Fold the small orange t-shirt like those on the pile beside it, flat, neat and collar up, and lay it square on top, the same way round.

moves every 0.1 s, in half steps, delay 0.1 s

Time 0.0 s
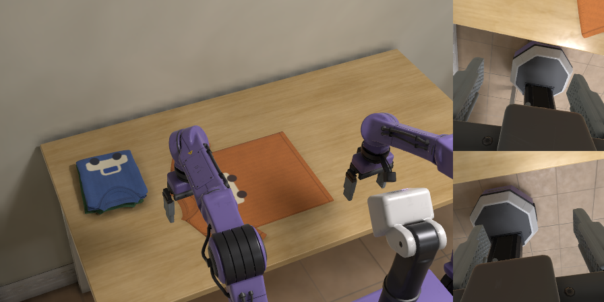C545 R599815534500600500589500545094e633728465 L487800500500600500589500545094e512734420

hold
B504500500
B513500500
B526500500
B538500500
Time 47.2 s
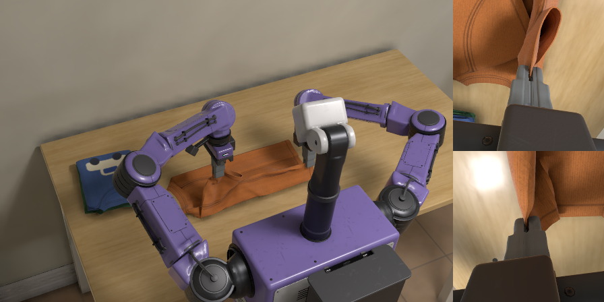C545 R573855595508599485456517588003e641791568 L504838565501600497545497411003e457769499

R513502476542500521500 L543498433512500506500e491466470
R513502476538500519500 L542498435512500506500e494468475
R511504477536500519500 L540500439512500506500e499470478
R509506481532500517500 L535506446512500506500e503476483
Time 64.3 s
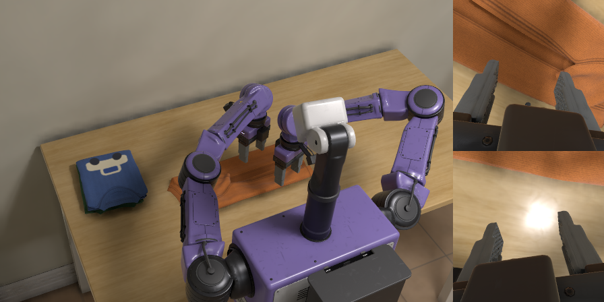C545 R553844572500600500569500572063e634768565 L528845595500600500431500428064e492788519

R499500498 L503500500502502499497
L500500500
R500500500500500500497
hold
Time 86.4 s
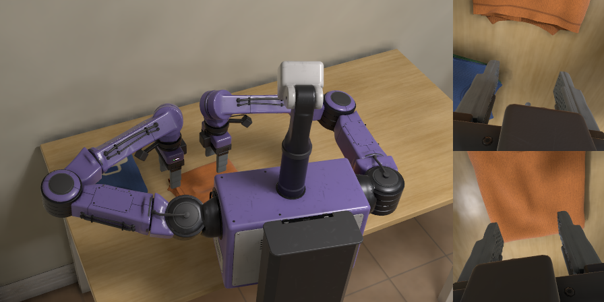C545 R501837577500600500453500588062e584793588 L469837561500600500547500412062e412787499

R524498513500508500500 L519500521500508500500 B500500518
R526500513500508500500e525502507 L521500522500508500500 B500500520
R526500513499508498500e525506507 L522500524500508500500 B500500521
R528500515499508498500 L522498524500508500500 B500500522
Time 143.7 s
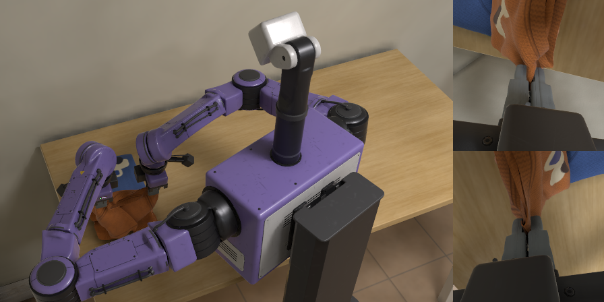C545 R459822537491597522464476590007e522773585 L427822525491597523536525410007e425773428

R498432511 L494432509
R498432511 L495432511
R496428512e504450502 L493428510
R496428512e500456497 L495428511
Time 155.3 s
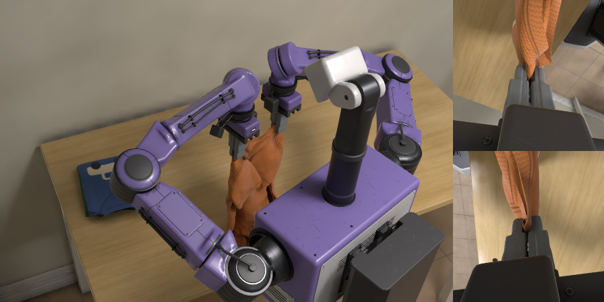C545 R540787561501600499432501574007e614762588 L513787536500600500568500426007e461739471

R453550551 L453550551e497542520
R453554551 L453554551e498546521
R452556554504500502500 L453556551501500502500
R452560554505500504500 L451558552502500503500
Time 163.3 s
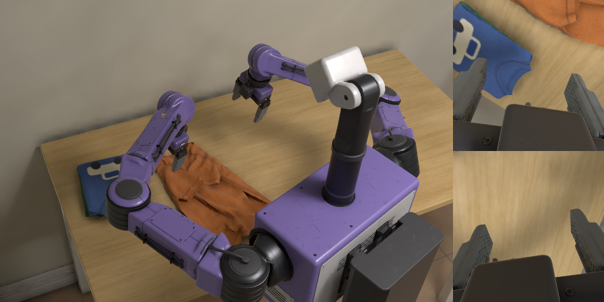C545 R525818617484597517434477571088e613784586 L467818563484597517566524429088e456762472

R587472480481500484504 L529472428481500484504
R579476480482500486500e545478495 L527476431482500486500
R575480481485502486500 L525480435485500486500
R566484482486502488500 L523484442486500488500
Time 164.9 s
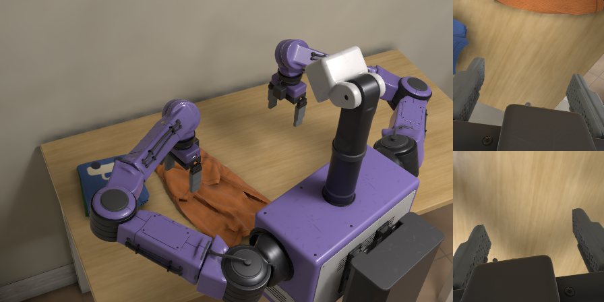C545 R551815604500600500432500573092e630776584 L480814539499600500568500426092e450757460

R499544420e514516492 L554544472
R500546417 L558544471
R499546415 L557546469e500524507
R499546415e507516495 L557546469
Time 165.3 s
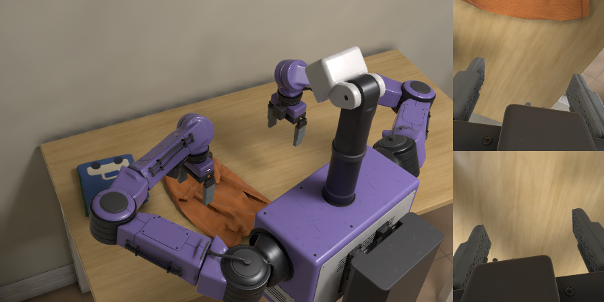C545 R550822591500600500432500574092e633778583 L489822534499600500568501426092e450759460

R497544416 L556546472
R499544420 L555546473
R499540427 L550540474
R500538434 L547536476
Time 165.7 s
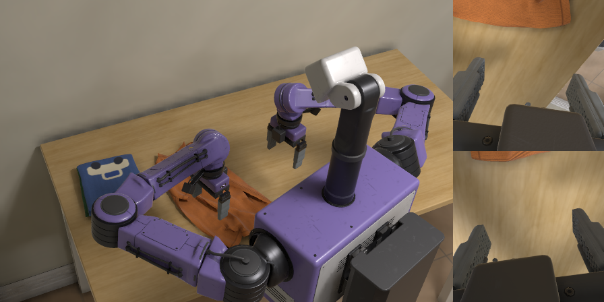C545 R550830576500600500432500574092e634781582 L499830529499600500568501426092e450763462

R498532442 L539532479
R500526451 L532526482
R500516468 L521518488
hold
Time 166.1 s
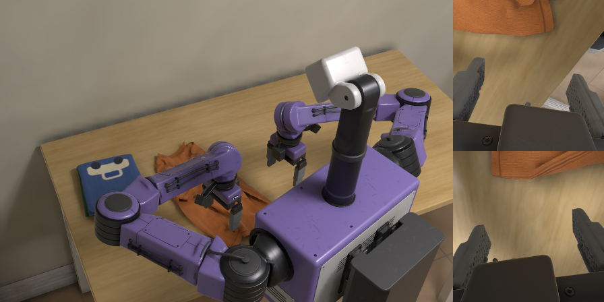C545 R550836566500600500432500574092e632783582 L506836525499600500568500426092e451765464

hold
hold
R498510494500500500492 L504508502500500500492
R496520488501500502483 L507520503500500500485
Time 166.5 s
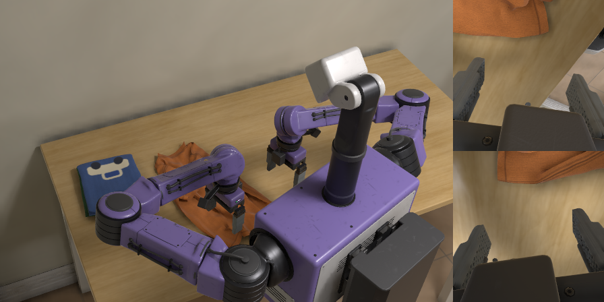C545 R550837564500600500432500573092e632784582 L508837525500600500568500426092e451766465

R496532481e494524495 L511532505
R495538476501500502492 L513538508501500502492
R494544475 L516544508e509530516
R492548471501500502491 L517548510503500500492e513538518
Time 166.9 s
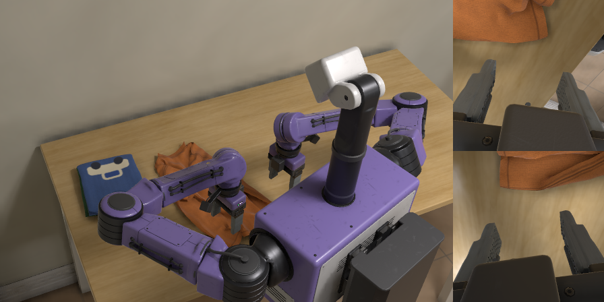C545 R549841561500600501432499574067e631787581 L509841525499600500568500426070e452768467

R492550471 L519550509
R492550469501500502492 L519550509503500500492
R494548470 L517548507
R493544473501500502491 L516544506501500502492
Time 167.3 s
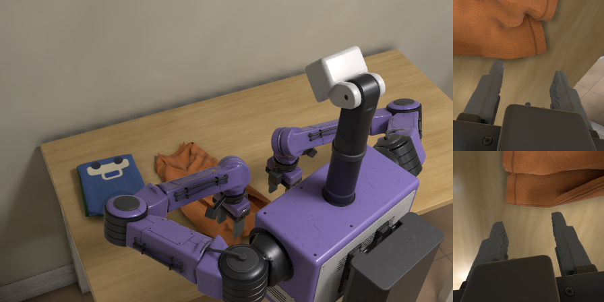C545 R548850556499600501432499574051e629792581 L512850527499600501568501426054e455774470

R494538477 L513538508e512524514
R496532481 L511532505501500502500e509522509
R498524487 L505526504e505518504
R498520494 L504520502e504516502
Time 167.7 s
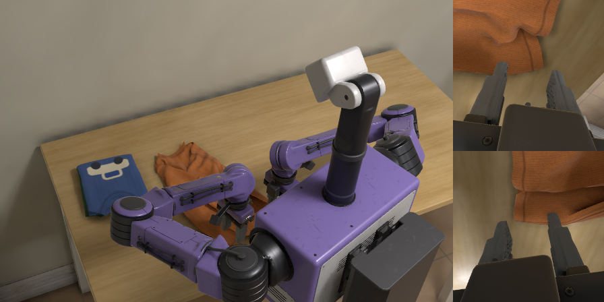C545 R547857552499600502432498574042e626796580 L515857528498600501568502427046e457778473

R500520500 L503520500
R500524500 L500522500
R500526500 L500526500
R500528500 L499528498
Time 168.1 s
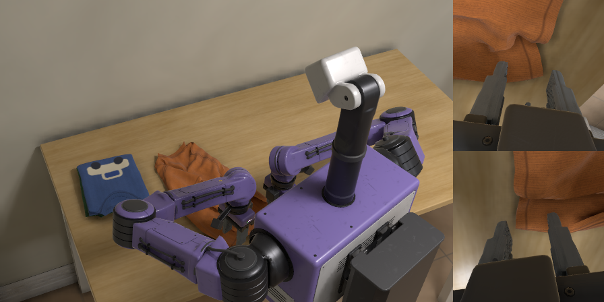C545 R547861551499600502432498574042e626797579 L515861529498600502568503427046e458780473

R500528500e503514490 L500528500
R500526500 L500526500
R500522500 L500524500
R500518500501500502496 L500520500500500500495
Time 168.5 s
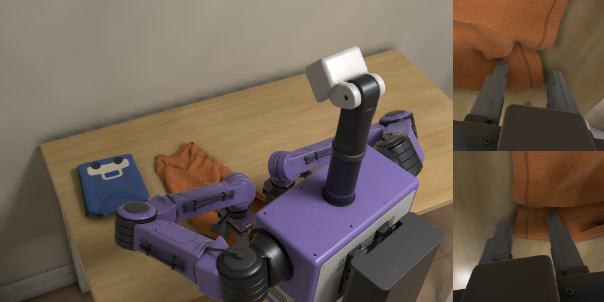C545 R547866551498600502432498574042e626800578 L515866529498600502568503427046e459783474

R498512501 L498512501503500500500e500512497
R497506502502500503494 L497504502503500500495e499510496
R497504502502500503500 L495504503
R496504505502500503496 L495504506501500502494
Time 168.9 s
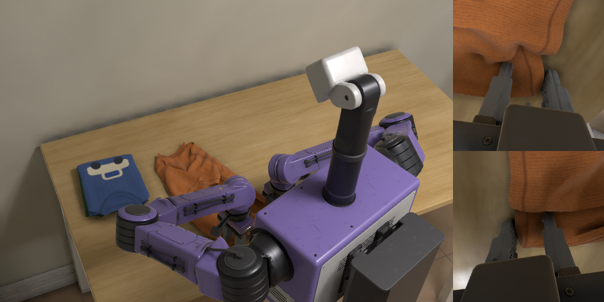C545 R547868551497600503432496574031e626801577 L515868529497600503568504427035e459784473

R495504506 L495504506
R496502505503500500495 L493504505501500502496
R495502506 L493504505501500502500
R496502505501500502496 L493504505501500502494
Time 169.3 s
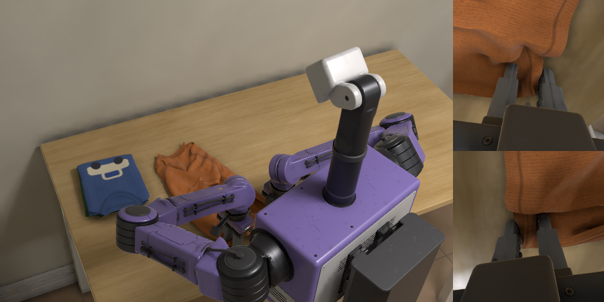C545 R546868552496600504432494573022e626801577 L514868530497600504568505427025e459785473

R495504506501500502500 L493504507502500503500
R495504506502500503495 L492504506502500503496
R495504506504500502500 L493504507502500503500
R495504506505500504496 L492504506505500504495
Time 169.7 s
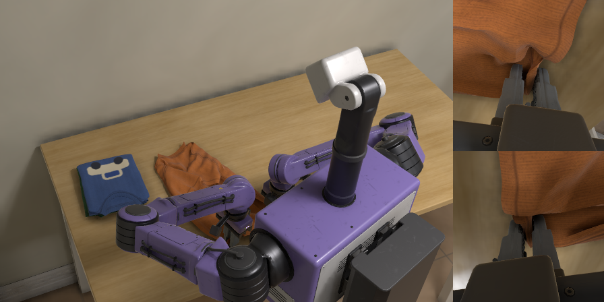C545 R545868553495600505432492573013e626801577 L513868530495600505567507427015e459784474

R495502506506500505500 L493504507506500505500
R495502506507500507497 L493504505507500507497
R496502508510500510500 L495502506510500510500
R496502508514500512500 L495502506514498512500
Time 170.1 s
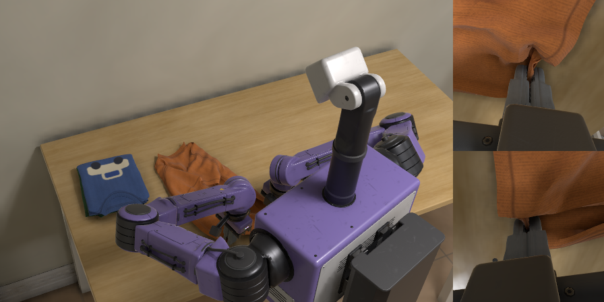C545 R544868554492599509433488573004e627801577 L513868531492599509567512427006e459784474

L495504506
R498504504506500505500 L493504505507500507500
L495504503502500503495
Le500508497
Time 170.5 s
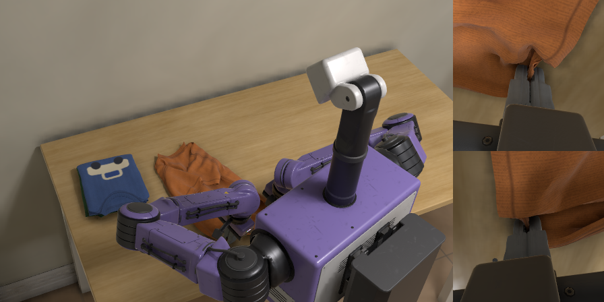C545 R544868554486598515433480572004e628800577 L512868532487598515567520428006e459783474

hold
hold
hold
R499498506 L495498503
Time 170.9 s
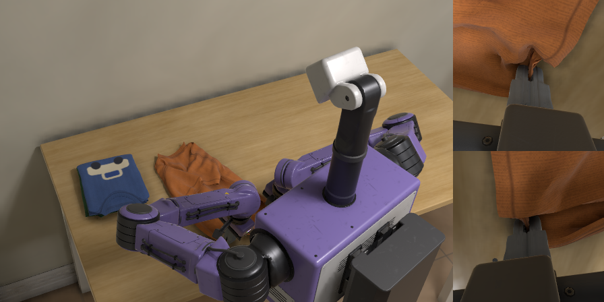C545 R544868554486598515434480572004e628800577 L512868532486598515567520428004e459784474

R500492507 L494492502
R503486508e509496499 L493486500
R503480505 L496480498
R505476504 L497476495
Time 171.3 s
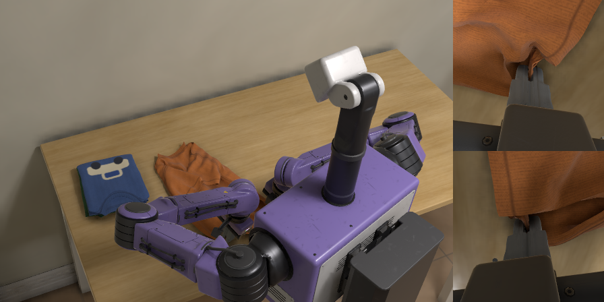C545 R544866555486598515434480572004e629800577 L511866532486598515567521428003e459783474

R506474505 L497474495
R507472507 L495472496
R506470508 L495472496
R507468510 L497468495e493486493
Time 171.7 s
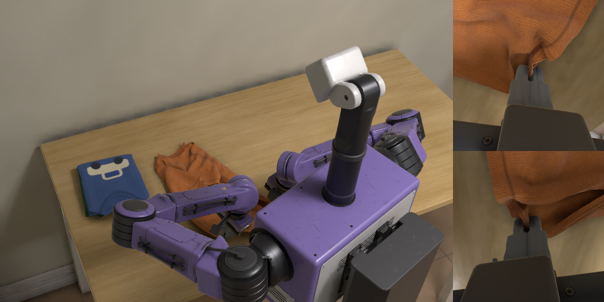C545 R545862556486598515434479572004e631798577 L510862531486598515567521428003e457780473

R508464511 L497464495
R511460512 L494460495
R512456516 L492456496
R512452521 L490450497
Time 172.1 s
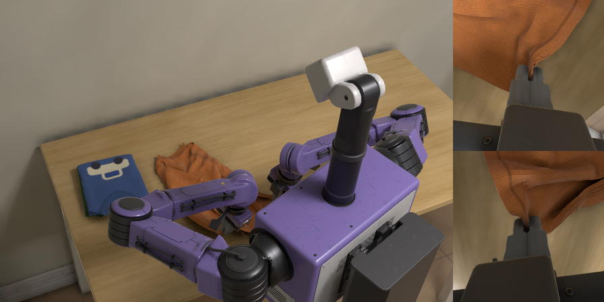C545 R547855558486598515434479572004e633794578 L510855531486598515567521428003e456777472

R513446525e523470501 L490446497e489470488
R515440531499500498500 L487440499499500498500e491468487
R514438534 L484438499e488466484
R513434540498500497500e513474498 L482432503496500498500e491462484
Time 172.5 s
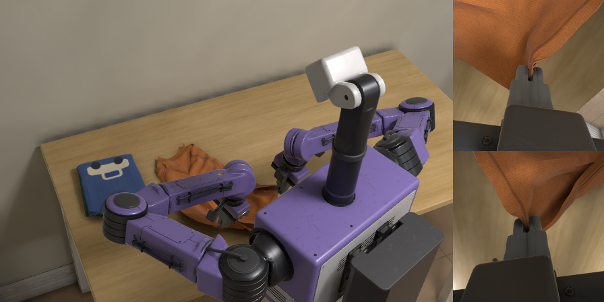C545 R549846563486598515434480572004e636788579 L508846530486598515567520428003e454771469

R512430541e520462501 L481430504
R511426539498500497500 L480426507
R506424540 L481424508499500498500
R503422535 L481422508499500498500e498458487
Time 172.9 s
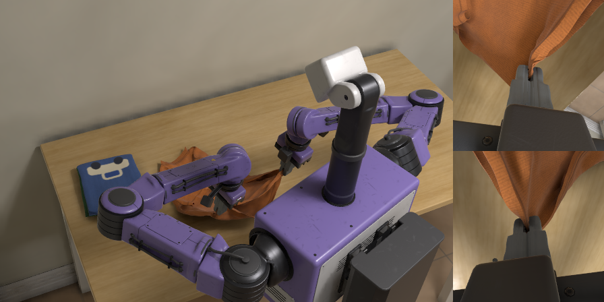C545 R551833570487598514433481572004e640781579 L504833531487598514567519428003e452764467

R497420534497500500500 L483420510498500497500e497464485
R493418532496500498500 L482418513e499464488
R490418534 L480416517497500500500e505456494
R487414534498500497500 L478414518497500500500e505458494
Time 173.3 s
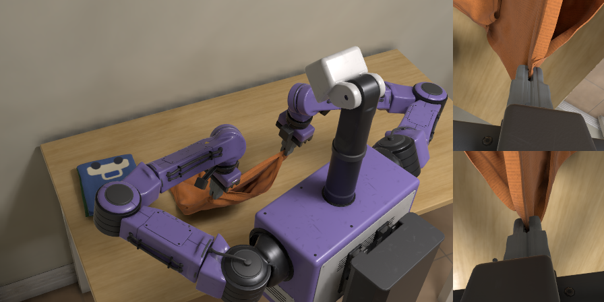C545 R551819576488599512433483572004e640776580 L501819533489599513567517428003e452757464

R485412535 L477412519497500500500
R484410536 L478410521
R483412534499500498500 L476412522499500498500
R482412533e458476517 L476412522499500498500e513460498
